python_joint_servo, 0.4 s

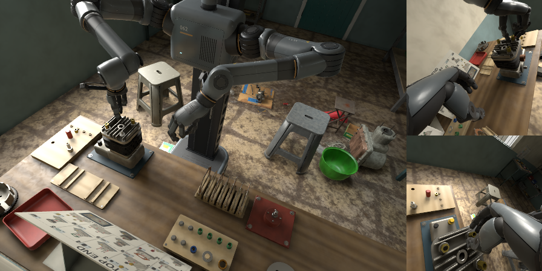R joints 93 56 -87 107 111 -101 -152, 504 -143 200, 16 13 -98, -75 -63 -20, 21, tips 17 28 123, 25 66 124, 6 65 124, -13 40 67. L joints 76 90 -76 138 72 -47 40, 505 144 243, 0 0 -100, -83 56 0, 47, tips 17 -15 124, 26 -78 125, 6 -78 125, -13 -40 66. Torso joints 685. Base. Camera 1014 399 832, -65 -24 -72, -43 90 9
right.servo_j([1.619, 0.980, -1.512, 1.874, 1.946, -1.758, -2.650])
right.gripper.move(0.021)
right.move_thumb(0.017, 0.028, 0.123)
right.move_index(0.025, 0.066, 0.124)
right.move_middle(0.006, 0.065, 0.124)
right.move_ring(-0.013, 0.040, 0.067)
left.servo_j([1.320, 1.578, -1.324, 2.403, 1.255, -0.819, 0.702])
left.gripper.move(0.047)
left.move_thumb(0.017, -0.015, 0.124)
left.move_index(0.026, -0.078, 0.125)
left.move_middle(0.006, -0.078, 0.125)
left.move_ring(-0.013, -0.040, 0.066)
torso.move(0.685)
base.move(0.000, 0.000, 0.000)

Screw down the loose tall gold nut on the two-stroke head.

right.servo_j([1.616, 0.985, -1.499, 1.853, 1.985, -1.745, -2.551])
right.gripper.move(0.010)
right.move_thumb(0.017, 0.034, 0.123)
right.move_index(0.025, 0.061, 0.124)
right.move_middle(0.006, 0.057, 0.125)
right.move_ring(-0.013, 0.040, 0.066)
left.servo_j([1.320, 1.577, -1.324, 2.403, 1.254, -0.820, 0.702])
left.move_thumb(0.016, -0.015, 0.124)
left.move_index(0.026, -0.079, 0.125)
left.move_middle(0.006, -0.079, 0.125)
